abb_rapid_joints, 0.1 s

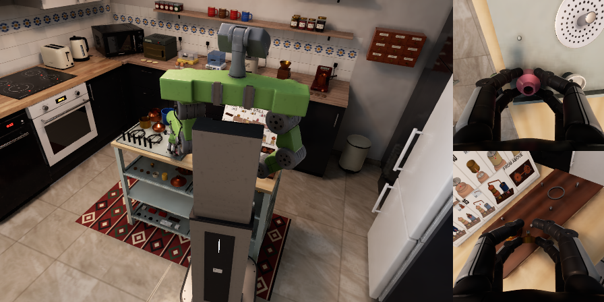R joints -60 -23 54 59 91 117 -14, 406 -5 88, 62 -48 -63, -74 -62 -26, 12, tips 18 -14 147, 18 14 147, -18 18 148, -18 -18 148. L joints 29 -6 44 57 140 117 -89, 439 407 29, 0 0 -100, 94 -35 0, 16, tips 19 16 145, 18 -17 146, -18 -17 145, -18 17 145. Torso joints 818. Base. Camera -989 -100 1109, 81 10 -58, 17 -98 6
T_ROB_R: MoveAbsJ [-59.5,-23.2,53.6,58.8,90.6,116.9,-14.4], vmax, fine, tool0;
T_ROB_R: g_MoveTo 11.9;
T_ROB_R: Set_thumb [18.4,-13.9,146.8];
T_ROB_R: Set_index [18.4,14.0,146.5];
T_ROB_R: Set_middle [-18.4,18.2,147.9];
T_ROB_R: Set_ring [-18.4,-17.9,148.2];
T_ROB_L: MoveAbsJ [28.8,-6.3,44.3,57.2,140.1,117.2,-88.8], vmax, fine, tool0;
T_ROB_L: g_MoveTo 16.2;
T_ROB_L: Set_thumb [18.9,15.5,145.4];
T_ROB_L: Set_index [18.4,-16.7,145.7];
T_ROB_L: Set_middle [-18.4,-16.8,145.4];
T_ROB_L: Set_ring [-18.4,16.7,145.5];
Set_torso [818.1];
Set_base [0.0,0.0,0.0];

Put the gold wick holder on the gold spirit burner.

T_ROB_R: MoveAbsJ [-69.4,-21.7,49.7,52.0,78.1,118.0,-12.7], vmax, fine, tool0;
T_ROB_R: g_MoveTo 12.3;
T_ROB_R: Set_thumb [18.4,-13.9,147.0];
T_ROB_R: Set_index [18.4,14.4,146.9];
T_ROB_R: Set_middle [-18.4,10.5,145.8];
T_ROB_R: Set_ring [-18.4,-12.3,146.1];
T_ROB_L: g_MoveTo 0.9;
T_ROB_L: Set_thumb [18.6,7.6,142.3];
T_ROB_L: Set_index [21.4,-3.7,140.7];
T_ROB_L: Set_middle [-15.4,-4.9,141.4];
T_ROB_L: Set_ring [-15.4,2.7,140.4];
Set_base [-0.2,0.0,0.0];
